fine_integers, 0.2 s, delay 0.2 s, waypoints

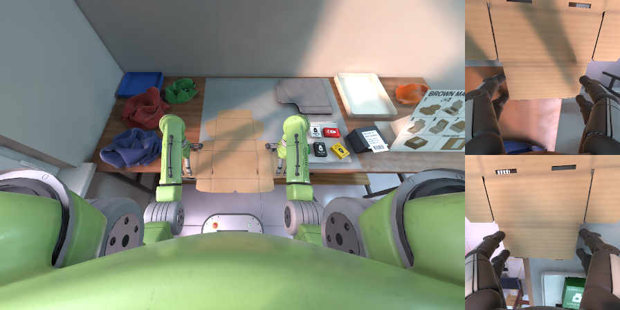R 412 -229 21, -10 0 -100, 100 0 -10, 119, tips 18 -68 146, 18 67 147, -18 68 146, -18 -67 147. L 412 217 20, -10 0 -100, -100 0 10, 119, tips 18 68 147, 18 -67 146, -18 -68 146, -18 68 147. Base. Head 0 64. Camera 93 0 740, 44 0 -90, 0 -100 0
41195,-22893,2051,-21715,-21691,1068,11905,1823,-6800,14617,1842,6705,14710,-1842,6758,14642,-1842,-6729,14674,41182,21662,2003,21686,-21742,-1114,11898,1842,6756,14684,1842,-6742,14635,-1842,-6790,14634,-1842,6823,14676,0,0,0,11,11163

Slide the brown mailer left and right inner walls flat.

41411,-22891,2108,-21820,-21803,841,12610,1823,-7117,14615,1842,7309,14585,-1842,7076,14642,-1842,-7029,14674,41546,21670,3580,21719,-21641,-1113,11882,1842,6772,14678,1842,-6639,14737,-1842,-6807,14700,-1842,6831,14677,20,-6,-1,-78,11157
